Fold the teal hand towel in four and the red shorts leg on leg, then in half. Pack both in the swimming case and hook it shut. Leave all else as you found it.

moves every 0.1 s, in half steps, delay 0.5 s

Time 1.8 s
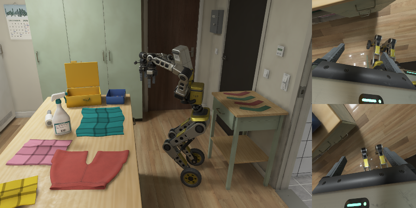C522 R472655786500600500527500596110e532616824 L493643699500600500527500596110e555613672

hold
R500496500 L500496500
R500488500e500488500 L500488500e500488500
R500478500e500476500 L500478500e500476500
R500468500e500466502 L500470500e500466498
R500460500e500460500 L500460500e500460500
R500452500e501458496 L500450500e500456502
R500450500e499460496 L500448500e499456504
R500454500e498460498 L500456500e500458502
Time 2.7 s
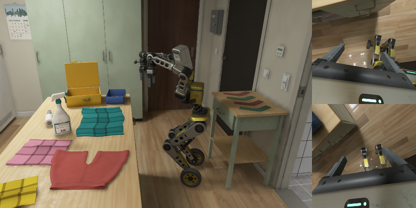C522 R472652786500600500527500596110e532613823 L493641699500600500527500596110e555610672

R500460500e500460500 L500462500e500460500
R500460500e500460500 L500460500e500460500
R500460500e500460500 L500458500e500460500
R500462500e500460500 L500462500e500460500
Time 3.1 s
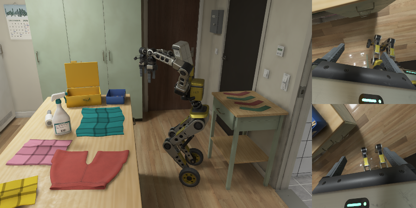C522 R472642786500600500527500596110e532604823 L493630699500600500527500596110e555601672

R500462500e500460500 L500462500e500460500
R500458500e500460500 L500458500e500460500
R500460500e500460500 L500460500e500460498
R500462500e500460500 L500462500e500460498
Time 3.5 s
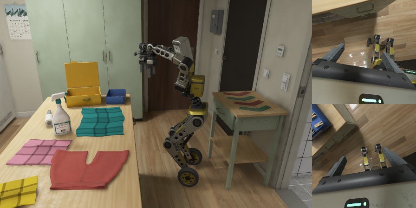C522 R472632786500600500527500596110e532595823 L493621699500600500527500596110e555591672

R500460500e500460500 L500460500e500460500
R500460500e500460500 L500460500e500460500
R500460500e500460500 L500460500e500460500
R500462500e500460500 L500462500e500460500
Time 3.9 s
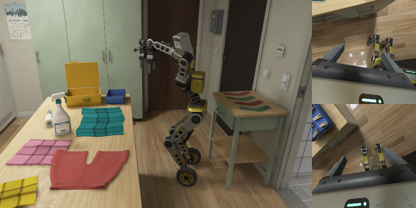C522 R472624786500600500527500596110e532586823 L493612699500600500527500596110e555583672

R500460500e500460500 L500460500e500460500
R500460500e500460500 L500462500e500460500
R500466500e500460502 L500466500e500462498
R500478500e501462506 L500476500e501468494
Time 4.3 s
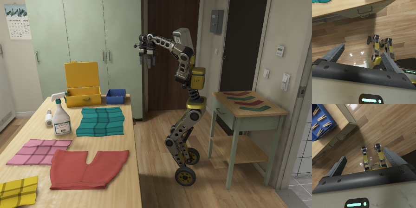C522 R472615786500600500527500596110e532577823 L493603699500600500527500596110e555574672

R500488500e499478504 L500488500e501482496
hold
hold
hold
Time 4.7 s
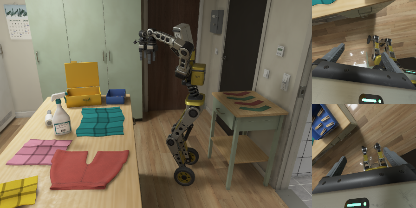C522 R472606786500600500527500596110e532568823 L493595699500600500527500596110e555565672

hold
hold
B500500501
B500500506
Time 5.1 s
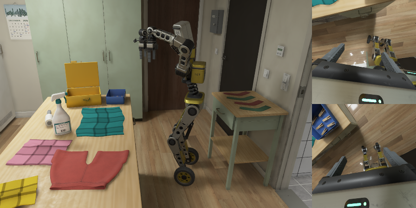C522 R472605786500600500527500596110e532566824 L493594699500600500527500596110e555563672

B500500513
B500500519
B500500525
R500500498 L500500498 B500500532
B500500538
B500500543
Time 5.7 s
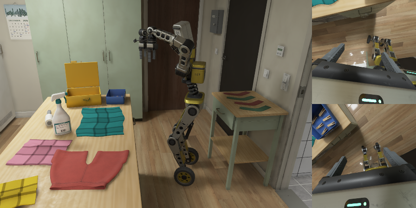C522 R472605784500600500526500597110e531566823 L494593698500600500526500597110e557563671

B500500549
B500500554
B500500559
L502500498 B500500563
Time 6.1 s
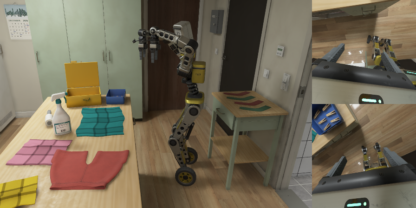C522 R471605775500600500517500598110e526566818 L501593691500600500517500599110e567563669

R500500498 B500500567
B500500571
B500500574
B500500577
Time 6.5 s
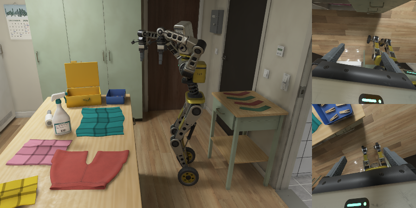C522 R472605758500600500502500600110e519566808 L514593679500600500502500600110e584563668

B500500579
B500500581
B500500582
B500500583
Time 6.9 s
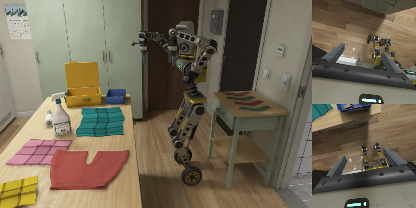C522 R477605735500600500480500598110e513566793 L535594667500600500480500598110e606563671

B500500583
B500500582
B500500581
B500500580
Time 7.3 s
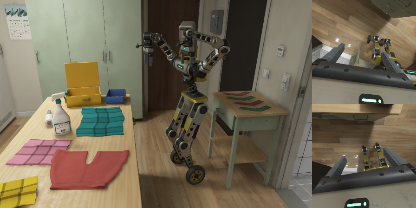C522 R489605710500600500457500590110e509566776 L562594659500600500457500590110e630563681

B500500579
B500500577
B500500573
B500500570
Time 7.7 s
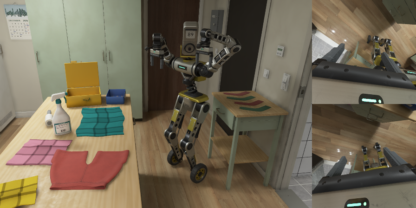C522 R508605689500600500436500576110e510566757 L591594658500600500435500576110e651563696

B500500566
B500500562
B500500558
B500500553
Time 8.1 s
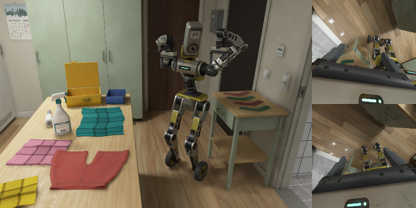C522 R530605674500600500419500559110e515566741 L618594664500600500419500559110e667563715

B500500547
R498500500 L498500500 B500500542
B500500536
B500500530
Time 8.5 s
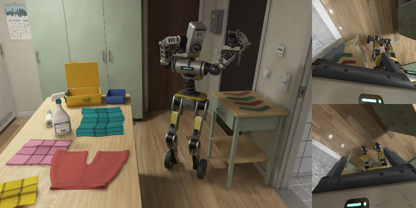C522 R550605666500600500409500541110e522566729 L639594673500600500409500541110e676563733

B500500524
B500500518
R498500500 L498498498 B500500511
hold
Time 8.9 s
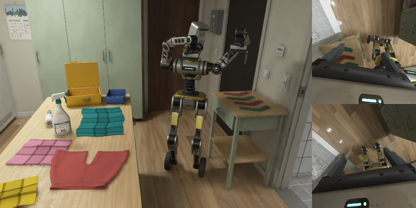C522 R565605662500600500404500528110e528566721 L652594682500600500404500528110e680563745

L498500500 B504500500
B511500500
B521500500
B530500500
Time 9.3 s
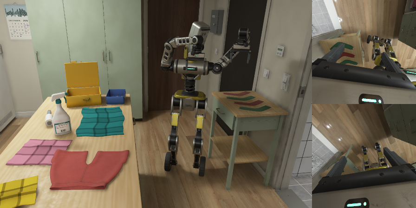C522 R572605661500600500402500521110e531566718 L657594687500600500402500521110e681563751

B537500500
B544500501
R500500500 B551500501
B556500500
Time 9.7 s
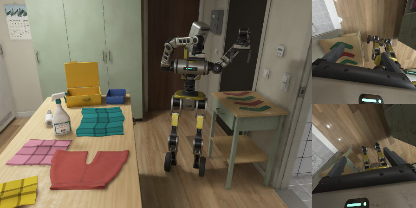C522 R572605659500600500402500521110e530566714 L657593685500600500402500521110e680563747

B561500500
B564500500
B567500500
B568500500
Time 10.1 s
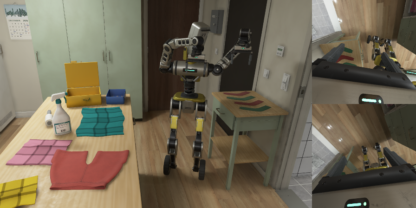C522 R568605641500600500402500521110e526566695 L653593668500600500402500521110e676563728

B568500500
B567500500
B565500501
B562500501
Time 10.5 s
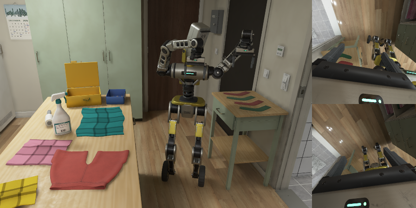C522 R562605614500600500402500521110e520566667 L647593640500600500402500521110e670563700

B558500500
B552500500
B546500500
B539500500
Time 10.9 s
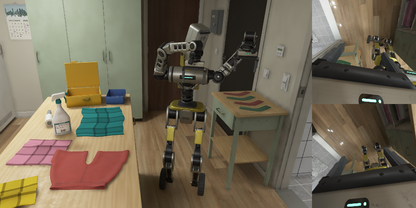C522 R556605585500600500402500521110e514566638 L641593611500600500402500521110e664563671

B532500500
B523500500
B515500500
hold
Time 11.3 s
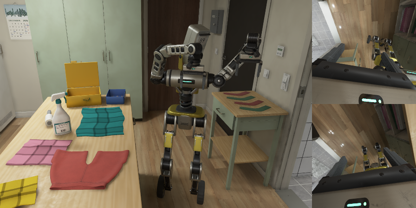C522 R551605560500600500402500521110e509566615 L636593586500600500402500521110e659563648

B502500495
B504500484
B508500472
R495502495 B512500460
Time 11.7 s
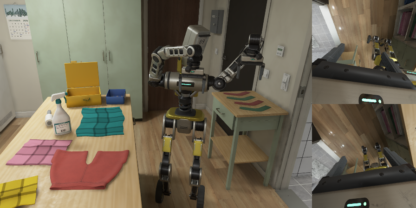C522 R548605547500600500402500521110e507566604 L633594573500600500402500521110e657563637

B515499450
L498500500 B517499442
B519499435
L498500498 B520499429
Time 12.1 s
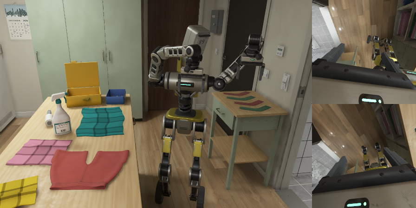C522 R545605547500600500403500524110e504566604 L630593570500600500403500524110e656563631

L498500498 B521499426
R498500502 B521498425
B521498426
B520499428
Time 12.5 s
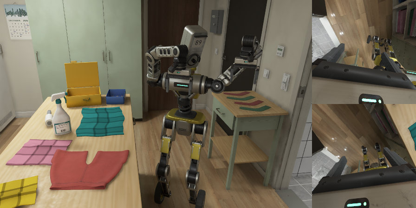C522 R525605543500600500408500539110e493566607 L613593552500600500408500539110e647563607

B519499433
B517499440
B515499448
B512500458
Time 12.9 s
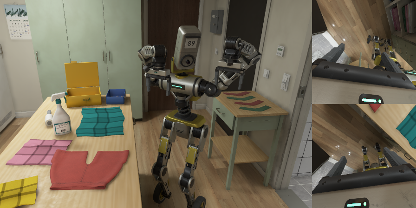C522 R497605544500600500419500559110e481566615 L585593533500600500419500559110e630562578

B509500469
R504500499 L504500501 B505500481
B502500492
L504500501
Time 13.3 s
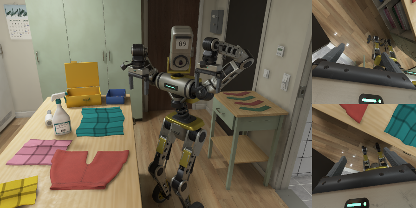C522 R473605551500600500433500574110e472566622 L557593522500600500433500574110e612562558

B500500498
R500500498 B501500496
B502500494
B503500493
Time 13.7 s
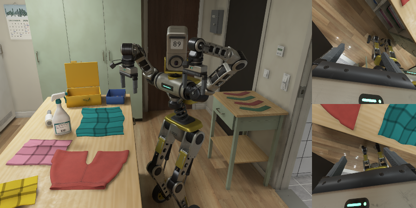C522 R464605555500600500439500579110e469566625 L545593519500600500439500579110e605563552

B503500491
B503500489
B503500488
B503500487
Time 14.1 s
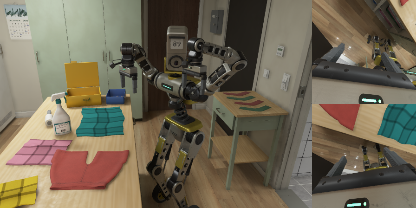C522 R463605555500600500440500580110e469566625 L545593519500600500440500580110e604563551

B504500486
B504500486
B505500485
B505500484
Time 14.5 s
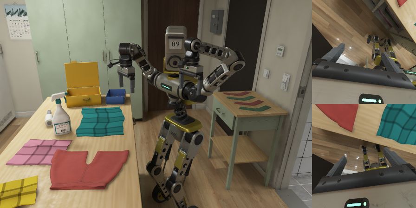C522 R460605557500600500442500582110e468566627 L540593518500600500442500582110e600563549

B505500483
B505499483
B505499483
B504500483
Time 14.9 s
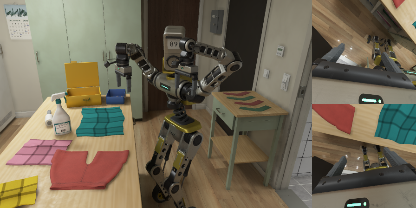C522 R455605559500600500446500584110e466566629 L534593517500600500446500584110e595563545

B504500483
B505500483
B505500484
B504500484
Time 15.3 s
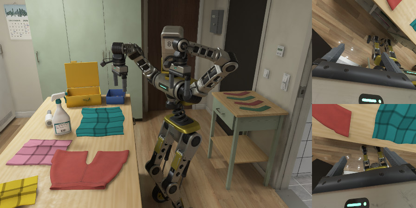C522 R450605563500600500450500587110e464566632 L526593517500600500450500587110e588563541

B504500485
B504500486
R500500500 B504500488
B503500489
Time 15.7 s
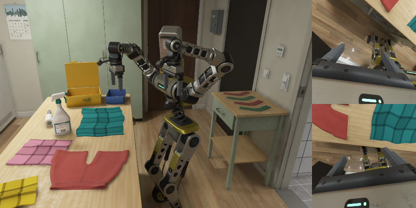C522 R445605566500600500455500589110e463566635 L518593516500600500455500589110e582563537

B503500490
B503500491
B502500493
B501500494
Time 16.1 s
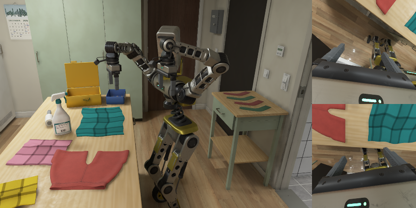C522 R440605570500600500459500591110e462566637 L512593516500600500459500591110e577563535

B501500496
hold
B500500499
hold
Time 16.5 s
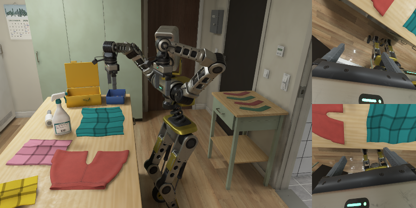C522 R437605572500600500462500592110e461566638 L507593517500600500462500592110e573563533

hold
B501500499
B501500497
B501500497
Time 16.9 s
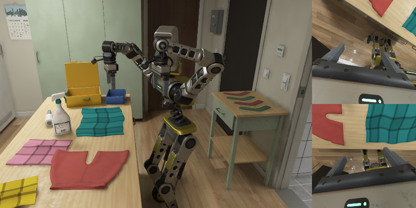C522 R437605573500600500463500593110e461566639 L506593517500600500463500593110e572563533

B501500497
B501500496
B501500495
B502500495
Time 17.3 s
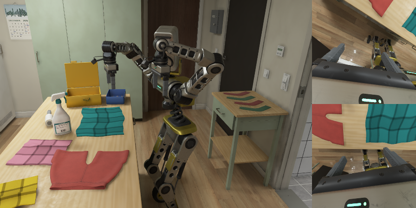C522 R436605573500600500463500593110e461566639 L505593517500600500463500593110e571563532

B502500495
B502500494
B501500494
B501500494
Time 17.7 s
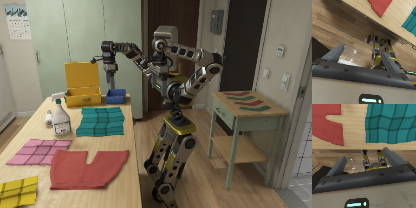C522 R435605574500600500464500593110e460566640 L504593517500600500464500593110e570563532

B502500493
B503500492
B502500492
B502500492
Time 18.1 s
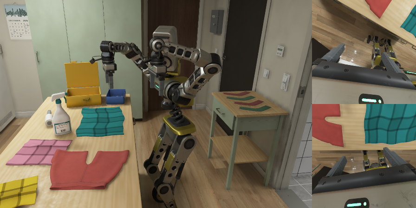C522 R434605575500600500466500594110e460566641 L501593517500600500466500594110e567563531

B502500492
B498499507
B495496520
B496497519
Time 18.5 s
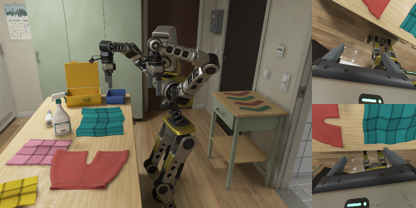C522 R432605577500600500468500595110e459566642 L498593518500600500468500595110e564563530

hold
hold
hold
hold
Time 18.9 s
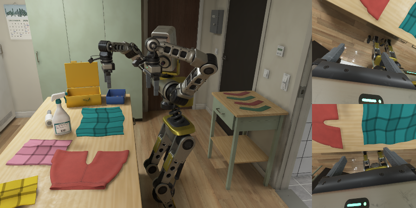C522 R432605577500600500467500594110e460566641 L498594517500600500467500594110e567563531

hold
hold
hold
hold
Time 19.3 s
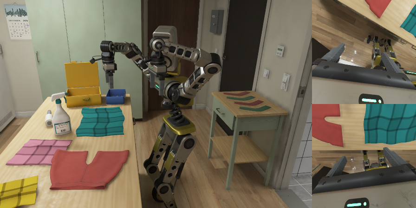C522 R434605575500600500465500594110e460566641 L501594517500600500465500594110e568563532

hold
hold
hold
hold
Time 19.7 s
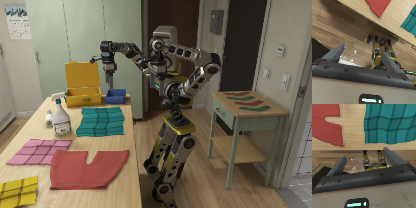C522 R434605575500600500465500594110e460566641 L502593518500600500465500594110e568563532

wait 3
B499500503
B498500507
B498500509
B498500507
R495502507500502500496 B500500498
R476512540500514500500 L498500502
R455520573500528500495
R451524584500530500500
